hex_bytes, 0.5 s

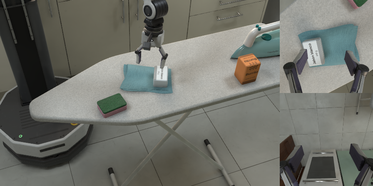R -589 793 733, 0 100 0, 94 0 33, 96. L 38 933 1036, -6 98 -19, -96 0 30, 80. Camera 1917, 0 73 69, 100 0 0

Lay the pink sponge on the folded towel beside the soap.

8007FA802800800800000A5D9598C77A8720B8A225
